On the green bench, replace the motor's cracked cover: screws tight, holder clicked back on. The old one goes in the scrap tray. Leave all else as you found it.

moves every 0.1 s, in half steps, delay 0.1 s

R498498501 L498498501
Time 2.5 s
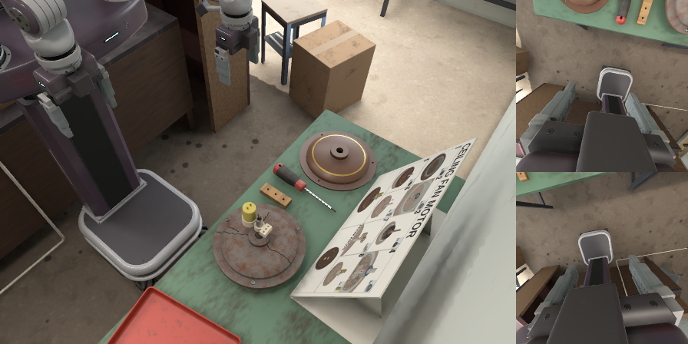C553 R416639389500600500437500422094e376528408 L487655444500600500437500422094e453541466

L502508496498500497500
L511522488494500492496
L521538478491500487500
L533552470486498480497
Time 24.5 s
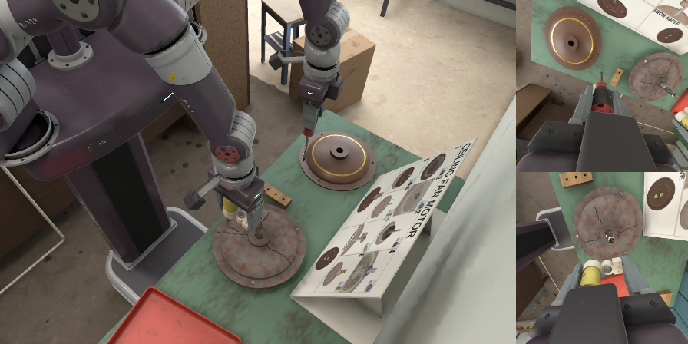C553 R486670350500600501578500438068e452552356 L529656403500600500455500411033e495539420

R433506463
R435508462
R436510464
R440520466
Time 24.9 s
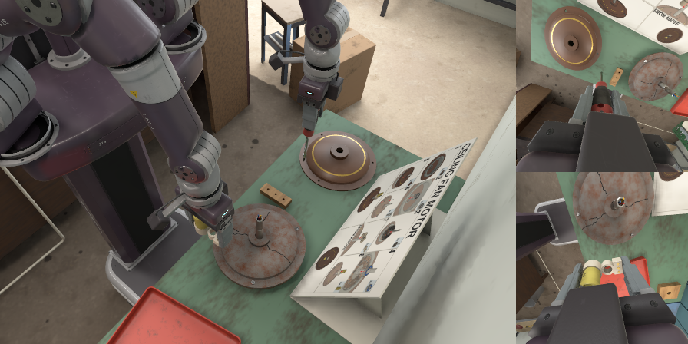C553 R472672342500600501578500438068e447550349 L529656403500600500455500411033e495539420

R451530471
R464548479
R476562487
R485570493
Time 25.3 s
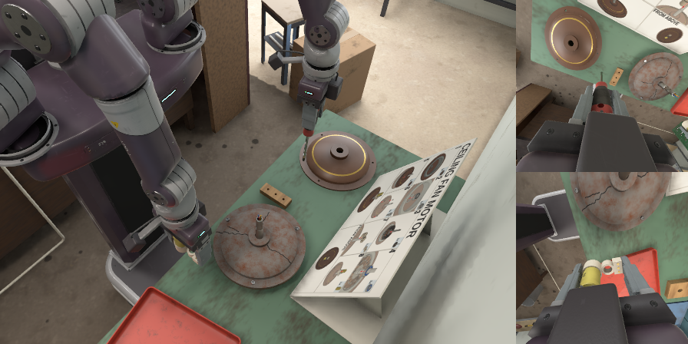C553 R464682337500600501578501438068e449557343 L529656403500600500455500411033e495539420

R487572495
R489572498
R491572501e536568482 Le498500501
R494572502
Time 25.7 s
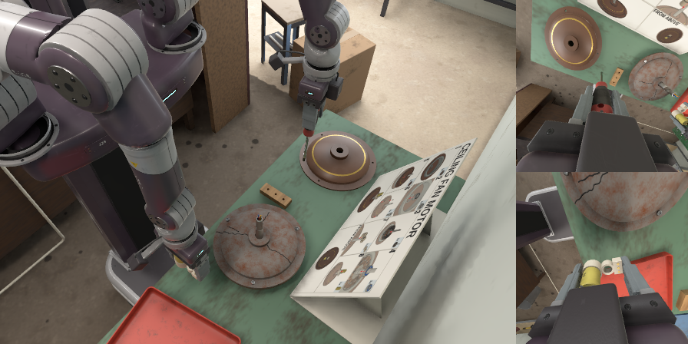C553 R462698336499600500578501438068e456571339 L529656403500600500455500411033e495539420

R498570501
R501558502
R501542502
R498528501
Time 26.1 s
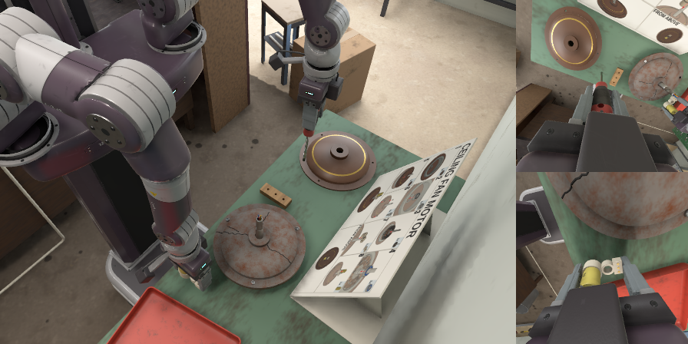C553 R463711336499600500578501438068e460584337 L529656403500600500455500411033e495539420

R496520501
R497514499
R498508501
R498502501
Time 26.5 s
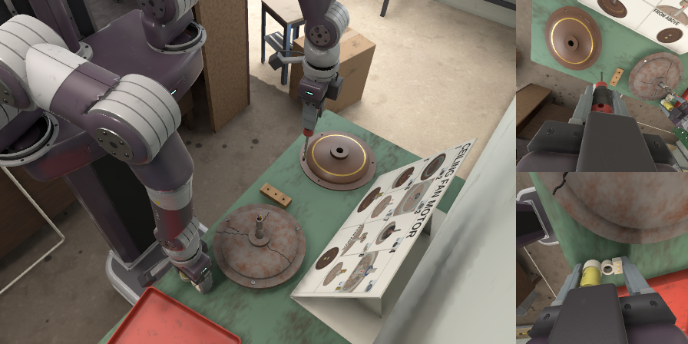C553 R462715336500600500578500438068e461587337 L529656403500600500455500411033e495539420

R498500501
hold
hold
R497498499500500500520
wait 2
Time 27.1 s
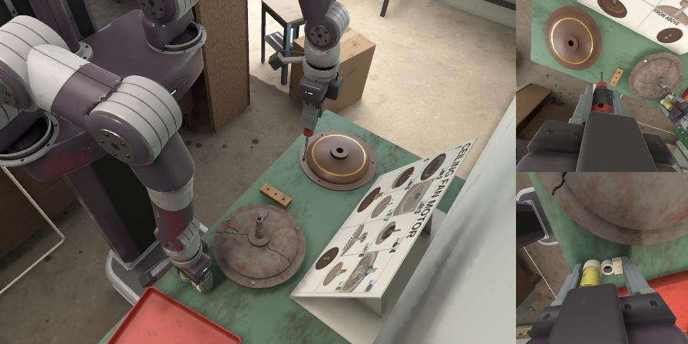C553 R462715336500600500578500438082e461588337 L529656403500600500455500411033e495539420

R498498501
R498496501
R498484501
R499468498500500500503
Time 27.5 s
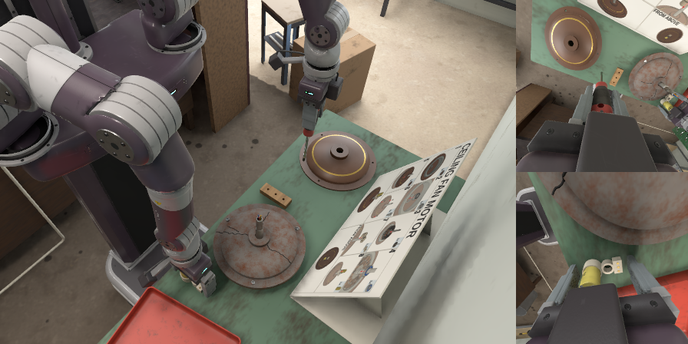C553 R462714336500600500578500438088e460586337 L529656403500600500455500411033e495539420

R498448497
R498434497500500500503
R499426498
R497424499e485428506 Le498500501
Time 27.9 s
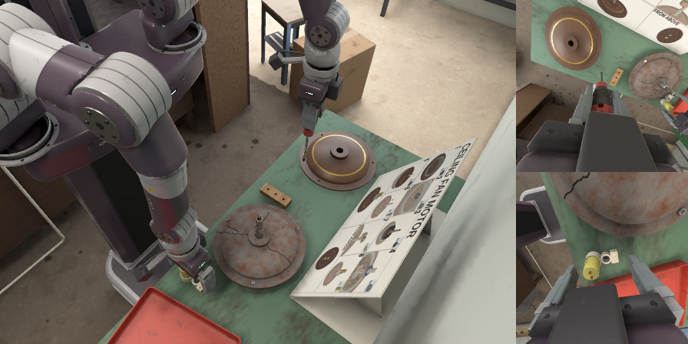C553 R462703336500600500578500438094e457574338 L529656403500600500455500411033e495539420

R498426494
R495428489
R493430486500500500500
R491434484
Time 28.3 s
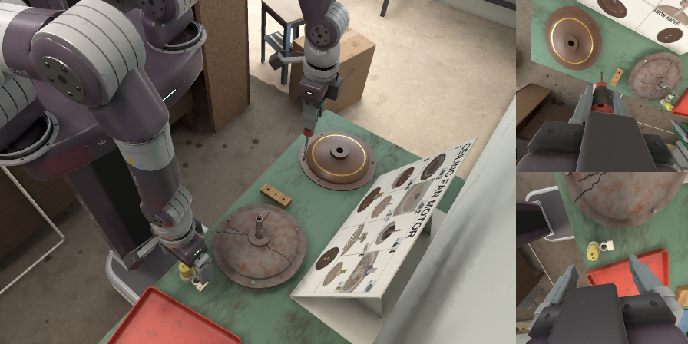C553 R462687334500600500578500438094e451559339 L529656403500600500455500411033e495540420

R491446484507502495500
R491458484513502491500
R491470484518502487500
R490478482522502482500
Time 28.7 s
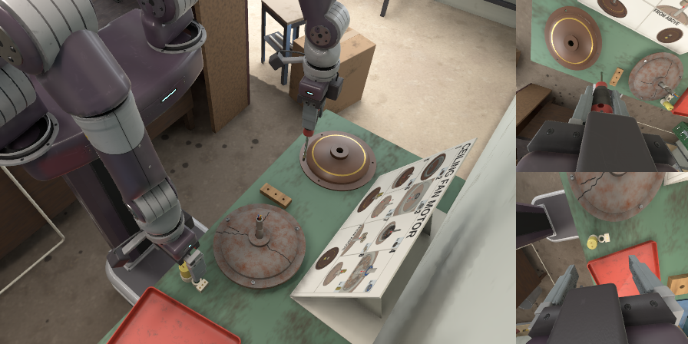C553 R461676331505600506578500437094e439552337 L529656403500600500455500411033e495540420

R492480481524504478500
R491480480524504478500
R491480480524504478500
R491480480524504478500
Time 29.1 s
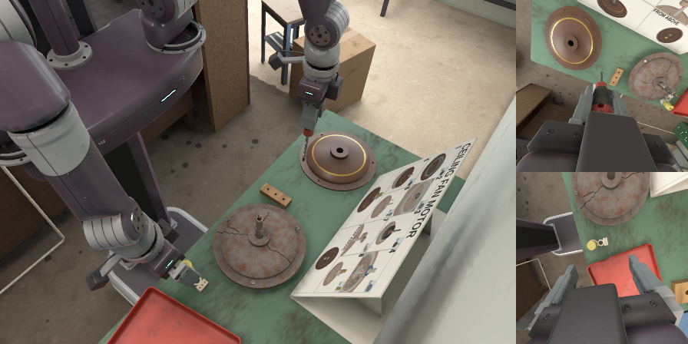C553 R459672327520595523576500435094e427554332 L528656403500600500455500411033e495540420

R489480481524504481500
R489478481524504481500
R492480481519504482500
R493484486514502485500
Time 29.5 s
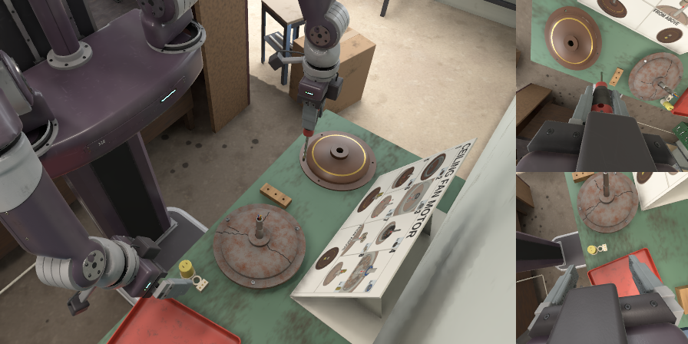C553 R457668322534586537574500432094e420556325 L529656403500600500455500411033e495540420

R494492495509500492500
R497496499505500497500
R498498501
hold
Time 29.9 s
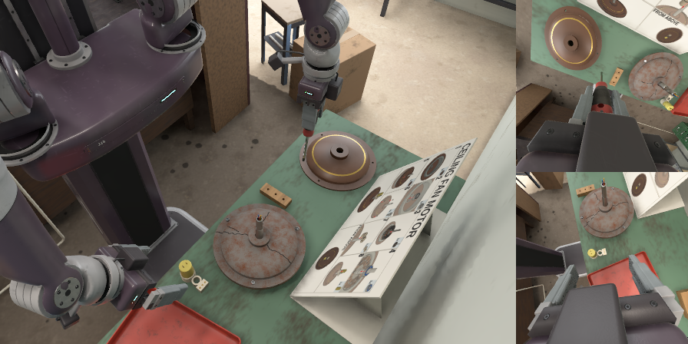C553 R457667321539582542573500432094e419557322 L528656403500600500455500411033e495540420

hold
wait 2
R501500504
hold
hold
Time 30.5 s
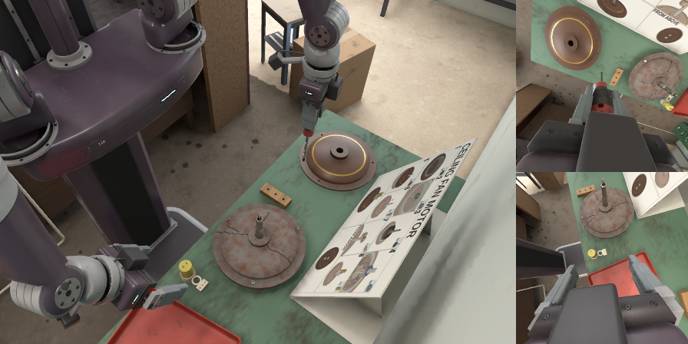C553 R457667321539582542573500432094e419557323 L528656403500600500455500411033e495540420

hold
L489498495500516500500
L479498488500536500500
L469498480500556500500
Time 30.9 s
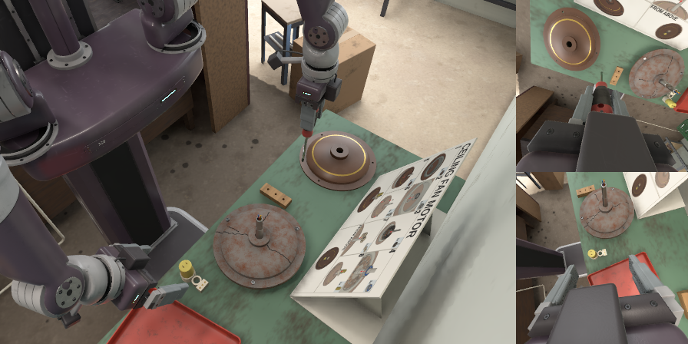C553 R457667321539582542573500432094e419557323 L527656402500600500445500417033e494539419

L463498475500572500500
L460498474500580500500
L460500474498580501500
L458500475498578501500
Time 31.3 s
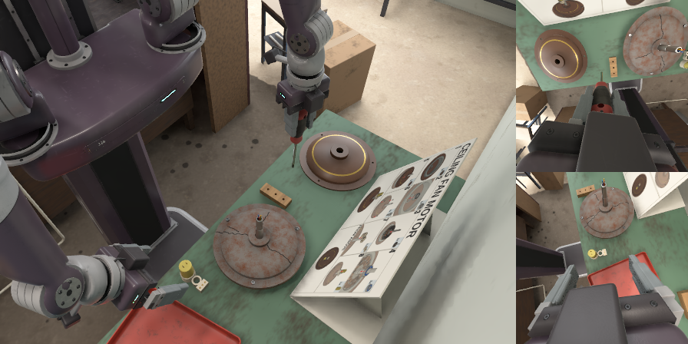C553 R457667321539582542573500432094e419557323 L519656396500600500409500459033e490538416

L458500475500580500500
L460500474500580500500
L460500477498580501500
L459500480498578501500
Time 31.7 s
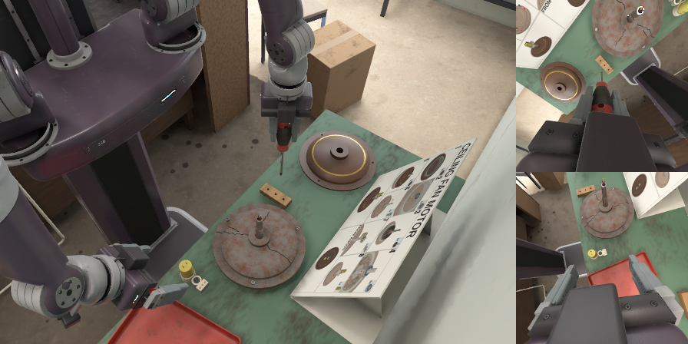C553 R457667321539582542573500432094e419557323 L510657390500600500402500517033e485538412

L459498480500578500500
L458498478500580500500
L458498478498580501500
L459498480498580501500
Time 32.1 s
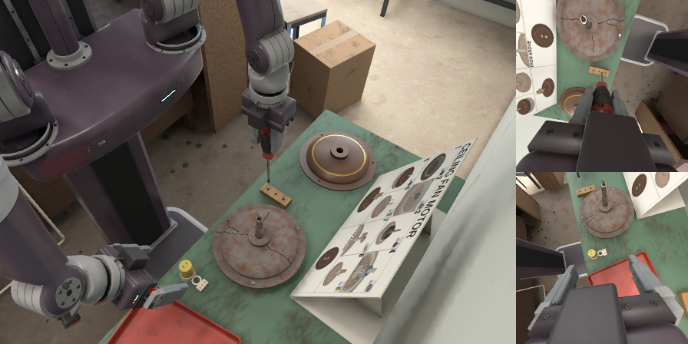C553 R457667321539582542573500432094e419557323 L502657385500600500428500569033e481537409

L462498480500580500500
L463498482500580500500
L463498482498580501500
L463498482498578501500
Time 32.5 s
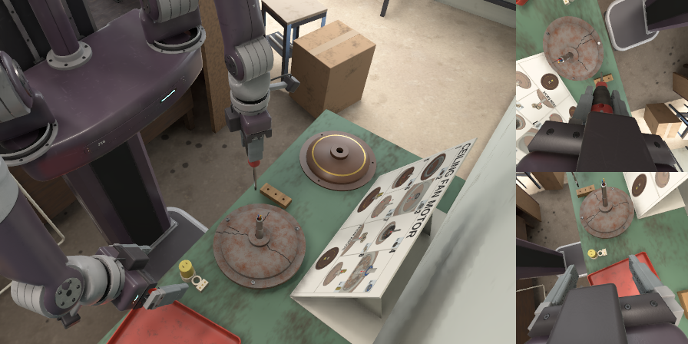C553 R457667321539582542573500432094e419557323 L494657381500600500480500598033e476537407

L463500482500578500500
L466504482500580500500
L469510483499580503500
L471518483499578503500
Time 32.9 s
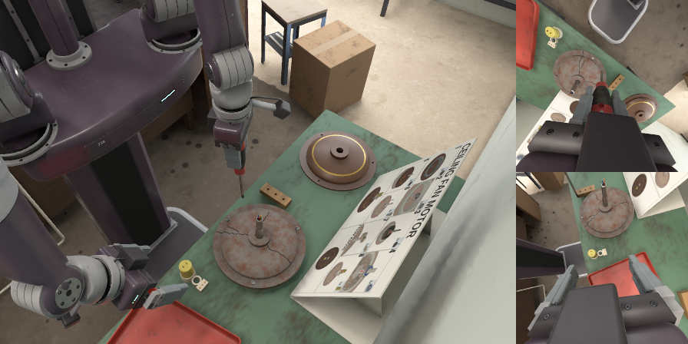C553 R457667321539582542573500432094e419557323 L486658377500600500538500593033e473538403

L474524484498576501500
L474526484497562499500
L474526484499544498500
L479520488500522500500
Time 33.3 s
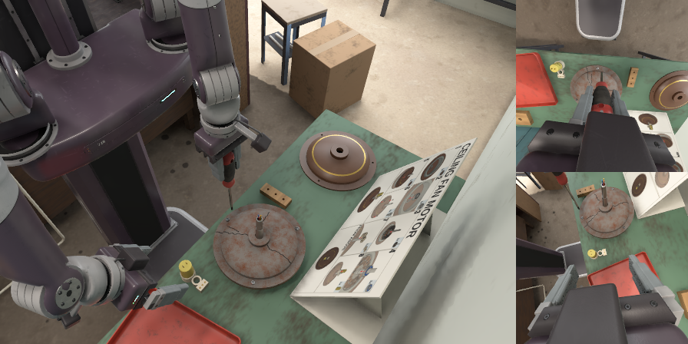C553 R457667321539582542573500432094e419557323 L481664373500600500575500566033e471542397

L486512490
L492506496
hold
hold
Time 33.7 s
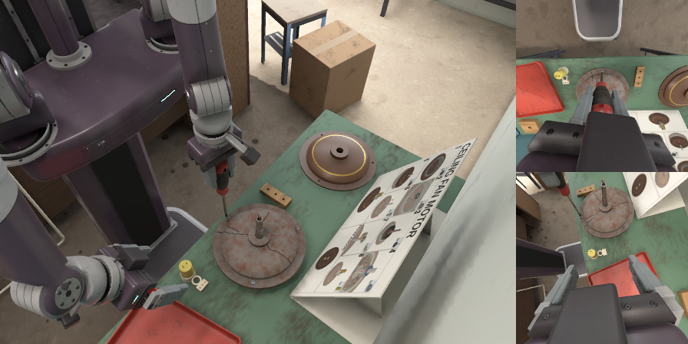C553 R457667321539582542573500432094e419557323 L479666371500600500577500564033e470543395

hold
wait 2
L501498504
hold
hold
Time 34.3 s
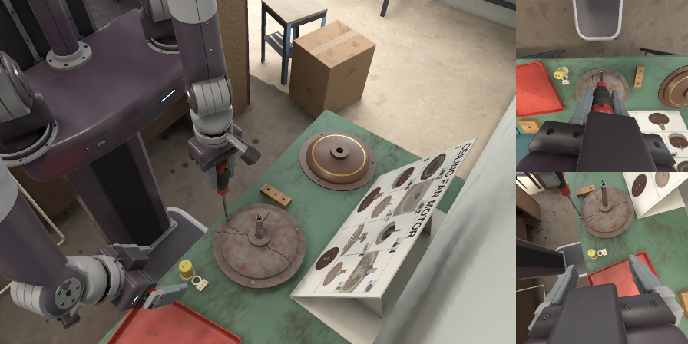C553 R457667321539582542573500432094e419557323 L479666371500600500577500564033e470543395

hold
Re498500501 L500504500e505502489
L502508499
L501510502
L499508503
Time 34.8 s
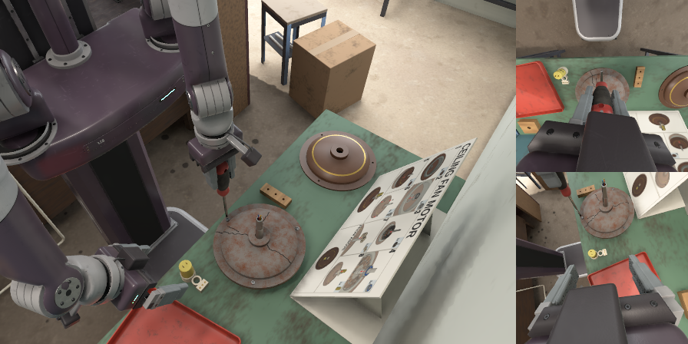C553 R457667321539582542573500432094e419558323 L480667371500600500577500564033e471544393

L499506503
L498504504
L498504504
hold
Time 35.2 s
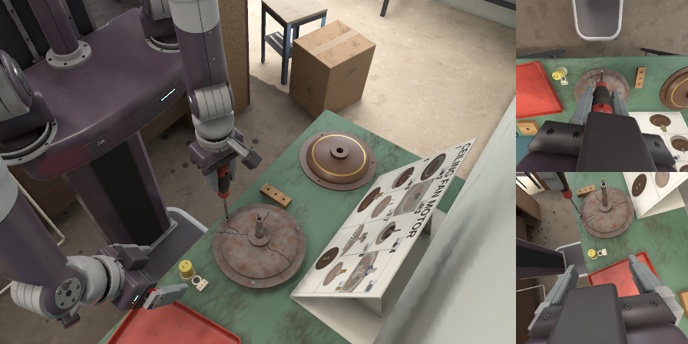C553 R457667321539582542573500432094e419557323 L479669371500600500577500564033e471545392

L499502503
hold
hold
hold
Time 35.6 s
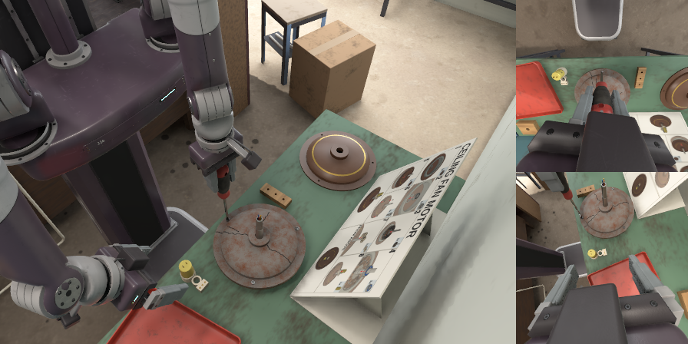C553 R457667321539582542573500432094e419557323 L479669371500600500577500564033e472546392

L499500503
L499502503500498500500
L498502501500486500500
L498502501500468500500
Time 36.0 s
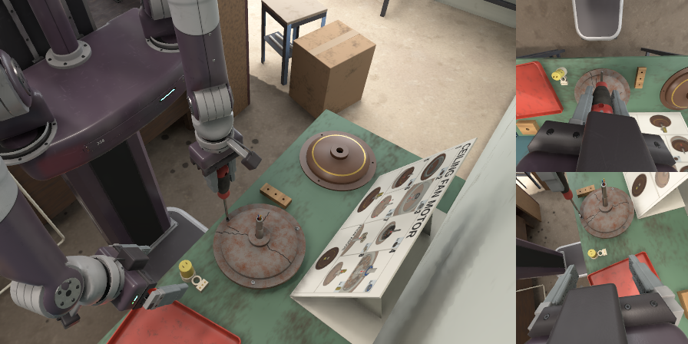C553 R457667321539582542573500432094e419558323 L479669371500600500575500566033e472546392

L497502499500446500500
L497502499500432500500
L497502499500424500500
L500502500498422501500
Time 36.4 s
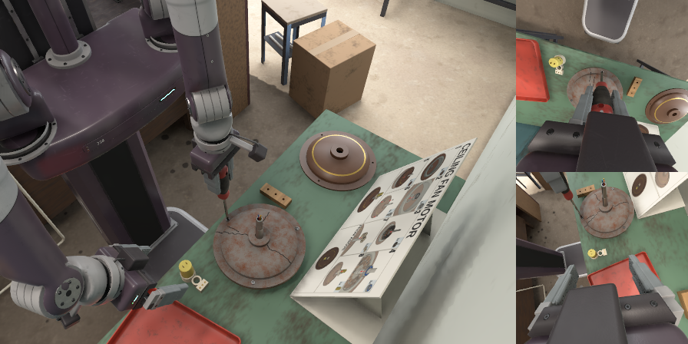C553 R457667321539582542573500432094e419558323 L479669370500600500543500590033e471546392

L500502500498422501500
L499502498500422500500
L499502498500422500500
L499502498500422500500
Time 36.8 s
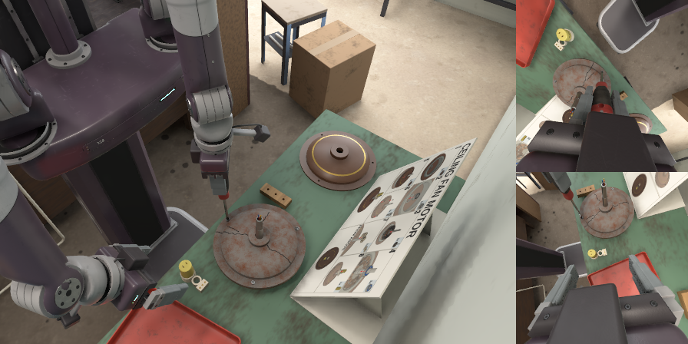C553 R457667321539582542573500432094e419558323 L479669369500600500487500599033e471546392

L499502498500422500500
L499502498500422500500
L501502502498422501500
L501502502498422501500
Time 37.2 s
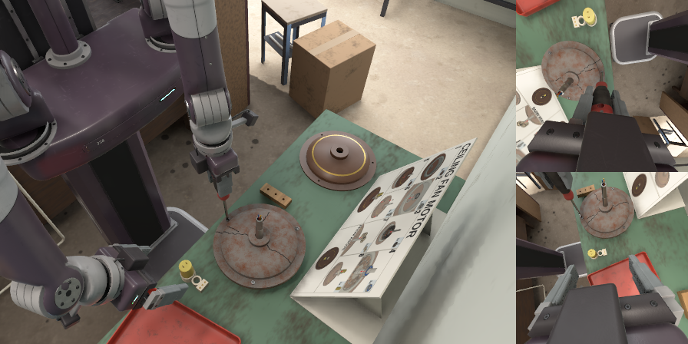C553 R457667321539582542573500432094e419558323 L479669369501600500435500576033e471546391

L501502502500422500500
L501502502500422500500
L501502502500422500500
L503502501501422502500
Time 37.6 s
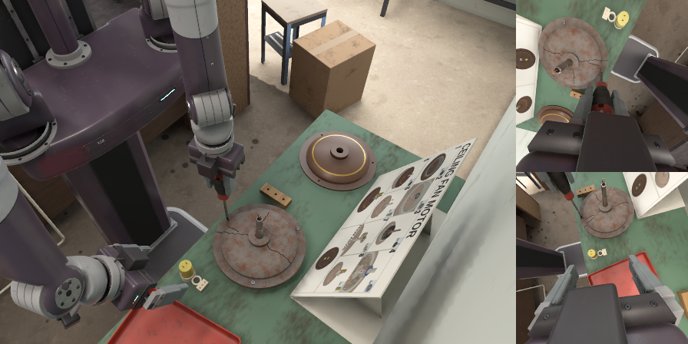C553 R457667321539582542573500432094e419558323 L480669368501600500404501529033e471546391

L505502504499422503500
L505502507498422501500
L503504505500422500500
L502504503502426499500
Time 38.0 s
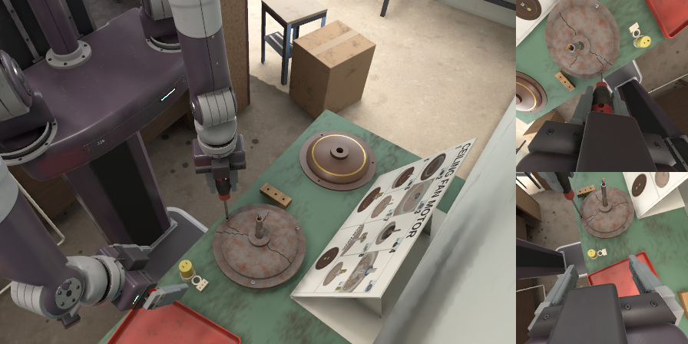C553 R457667321539582542573500432094e419557323 L481669368500600499404500473033e472546392

L503504505500438500500
L501504504500454500500
L499504503500476500500
L499504503500492500500
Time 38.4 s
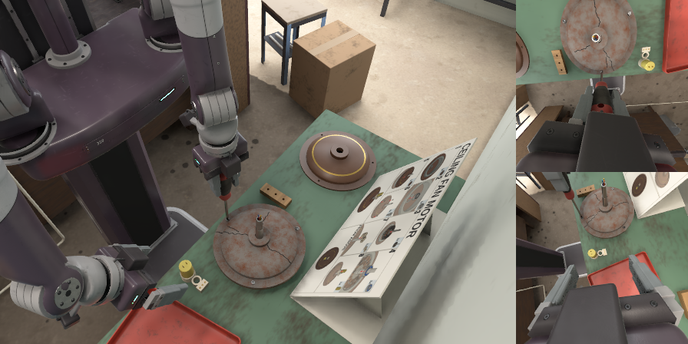C553 R457667321539582542573500432094e419558323 L481669368500600500422500437033e472547392

hold
hold
L499502503500484500500
L499502503500466500500
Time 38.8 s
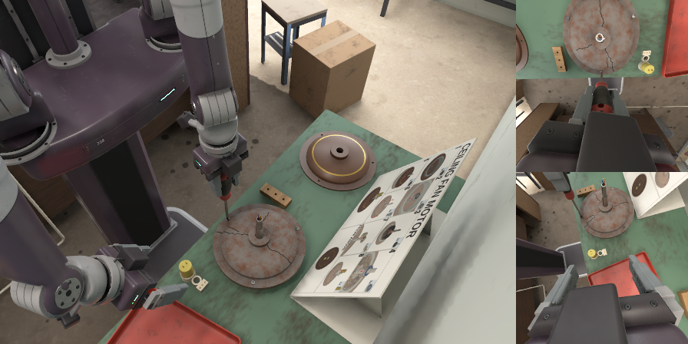C553 R457667321539582542573500432094e419558323 L481669368500600500424500435033e472547392

L501502504500448500500
L503502508498434501500
L501502509498426501500
L500502507500424500500
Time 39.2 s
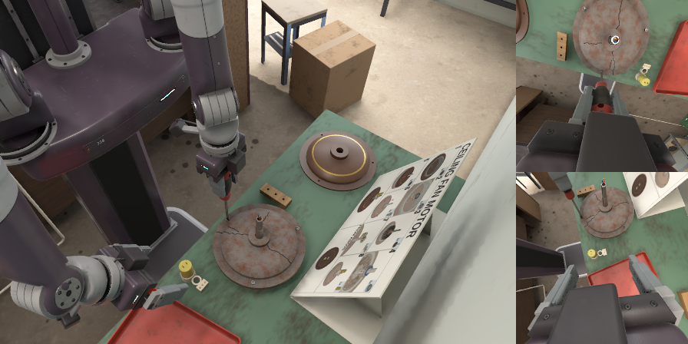C553 R457667321539582542573500432094e419558323 L482669369500600500456499410033e473546392

L501502509500424500500
L498502508500424500500
L498502508500424500500
L498502508500424500500
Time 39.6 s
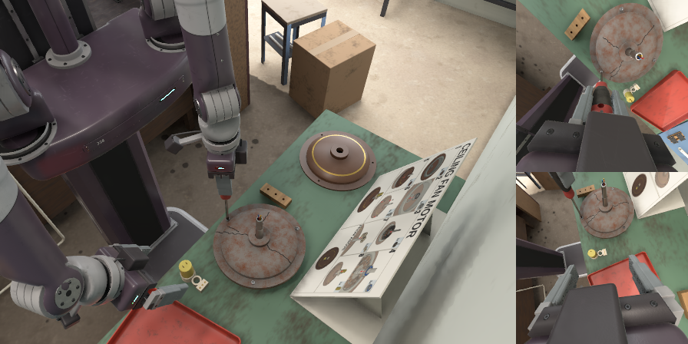C553 R457667321539582542573500432094e419558323 L482669370500600500510499401033e473546392

L500502507501424502500
L500504507501424502500
L497504509500424500500
L496504508502424499500
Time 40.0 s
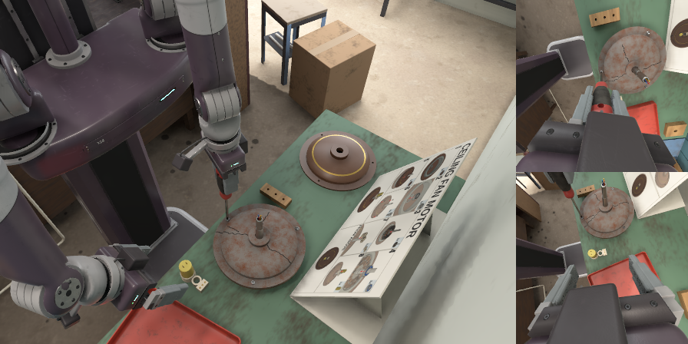C553 R457667321539582542573500432094e419557323 L482669371499600499561500421033e473546393

L495504506502426499500
L496504508500426500500
L495502506500424500500
L497502502501426502500
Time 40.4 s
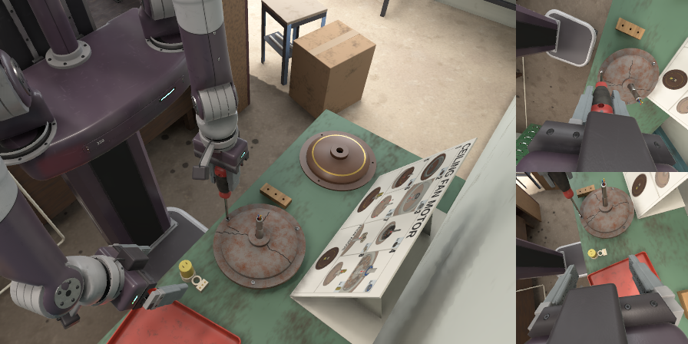C553 R457667321539582542573500432094e419558323 L481669371500600499594499465033e473546393

L497502502501440502500
L497502502500456500500
L498498504500476500500
L499494503
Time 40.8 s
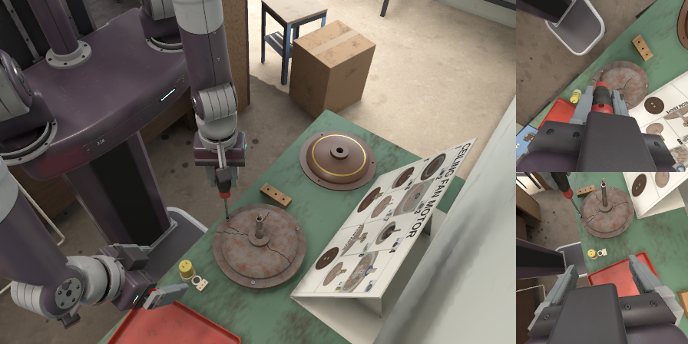C553 R457667321539582542573500432094e419558323 L481669371500600500600500503033e472546393

L501490504500498500500
L497488507499502498500
L498492504500516500500
L501496502500534500500
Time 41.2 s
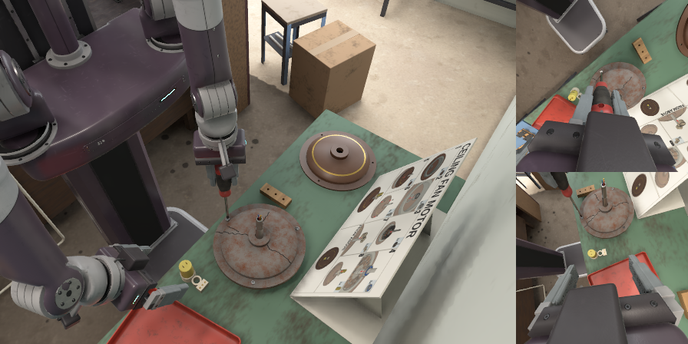C553 R457667321539582542573500432094e419557323 L481667372500600500600500503033e472544394

L503498501500554500500
L503498498500570500500
L502498499500578500500
L502498499500578500500
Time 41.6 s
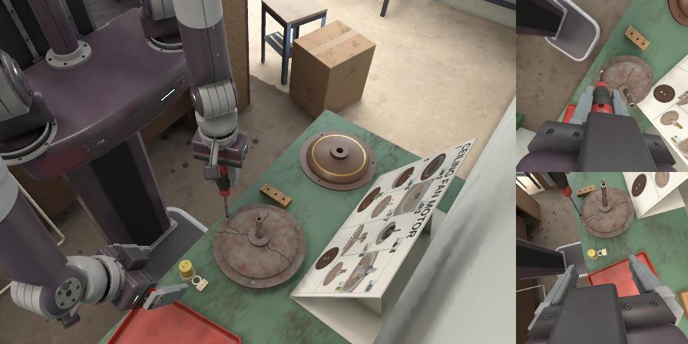C553 R457667321539582542573500432094e419557323 L481667371500600500592500461033e472545394

L506498501498578501500
L506498501498580501500
L500498500499580498500
L499500498499578498500
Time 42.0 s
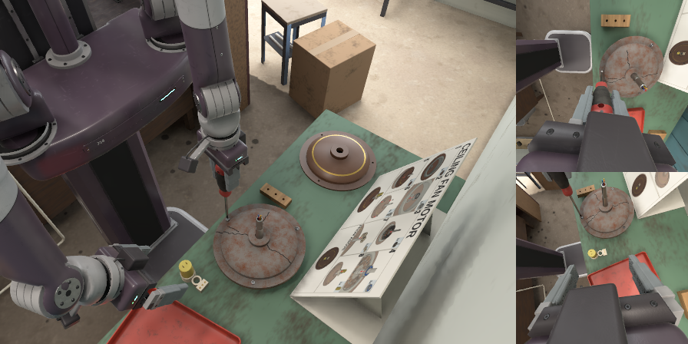C553 R457667321539582542573500432094e419557323 L482667371500600500555500416033e473545394

L501500497500578500500
L501498497500580500500
L499498498500580500500
L496500498500578500500
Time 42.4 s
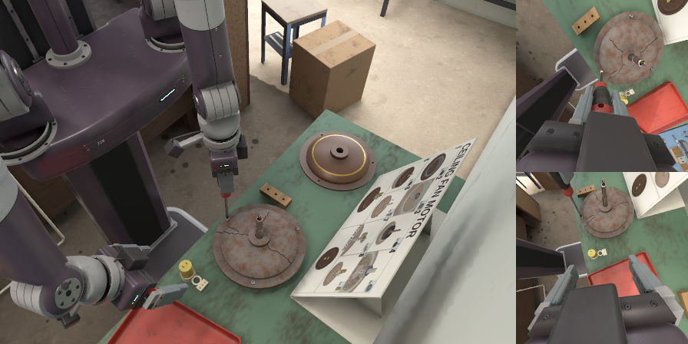C553 R457667321539582542573500432094e419557323 L482667370500600500499500400033e473545394

L496500498500578500500
L497498499500580500500
L497498499500580500500
L497498499500580500500
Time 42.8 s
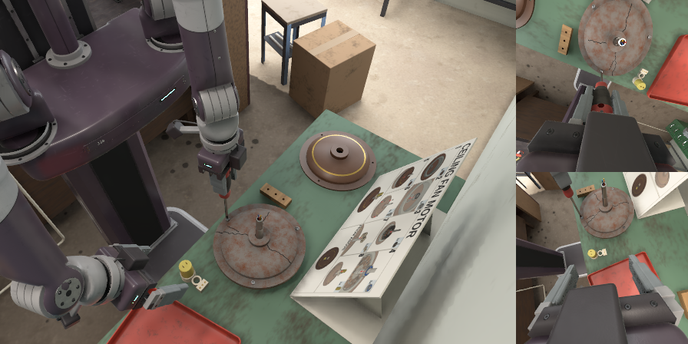C553 R457667321539582542573500432094e419557323 L482668369500600500444500417033e472545393

L496498501500578500500
L494498499500578500500
L496498501500580500500
L493498505499580498500
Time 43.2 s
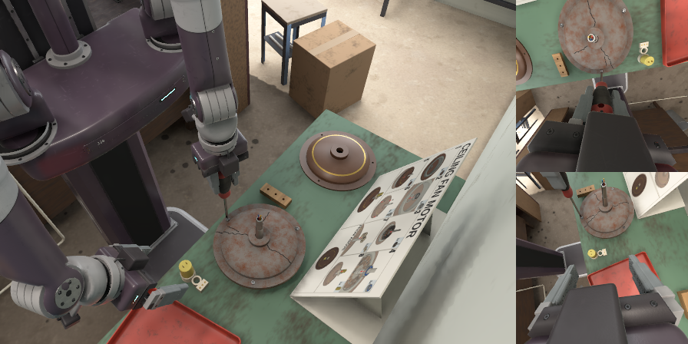C553 R457667321539582542573500432094e419557323 L481668368500600500407500462033e472546393

L492498503499580498500
L496498501500580500500
L497496502500578500500
L498498504500578500500
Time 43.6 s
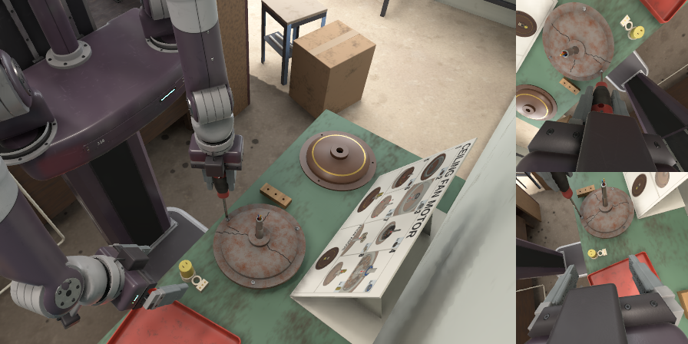C553 R457667321539582542573500432094e419557323 L480667368500600500402500521033e471545393

L496498505500580500500
L496498505500580500500
L496498505500578500500
L496498505500578500500
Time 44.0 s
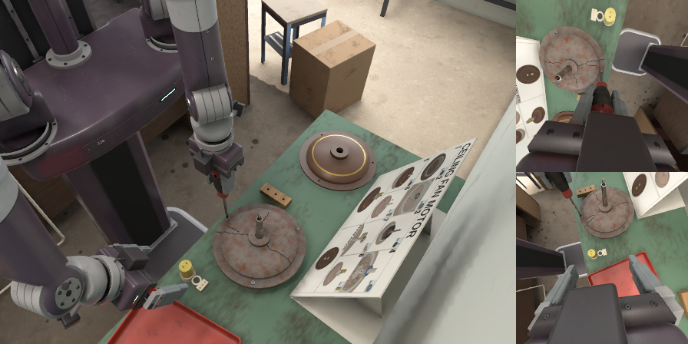C553 R457667321539582542573500432094e419557323 L479667369500600500430500571033e470545393

L496498508499580498500
L497498507499578498500
L499498506500562500500
L499498506500544500500
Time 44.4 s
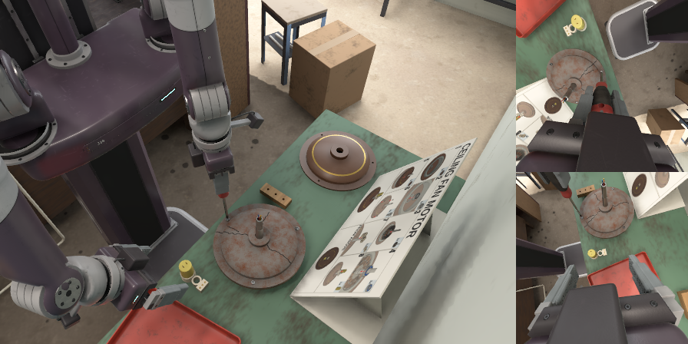C553 R457667321539582542573500432094e419557323 L479667369500600500479500598033e470545393

L499498506500524500500
hold
L499498503500502500500
hold
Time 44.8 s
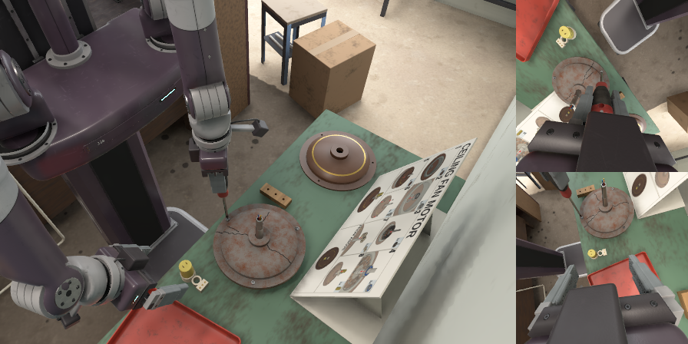C553 R457667321539582542573500432094e419557323 L479667370500600500495500600033e470545394

hold
L501504502
L501508502
L499508503
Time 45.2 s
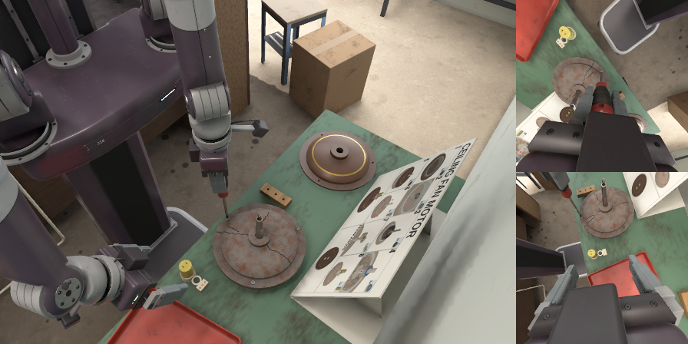C553 R457667321539582542573500432094e419557323 L479668370500600500495500600033e470546393

L501506502500498500500
L501504502500484500500
L501502502500466500500
L500502500500444500500
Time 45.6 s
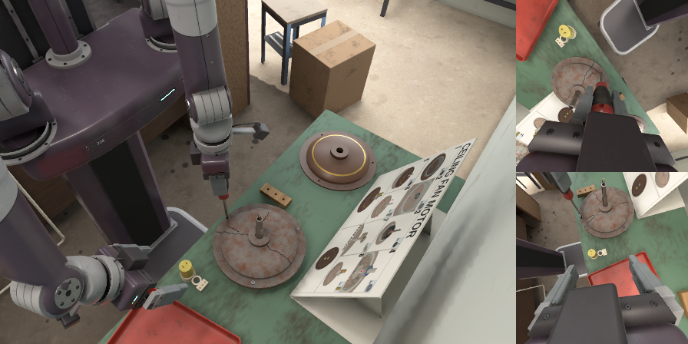C553 R457667321539582542573500432094e419558323 L479669369500600500487500599033e471546392

L502502499500428500500
L502502499500422500500
L502502499500420500500
L500502500499418498500
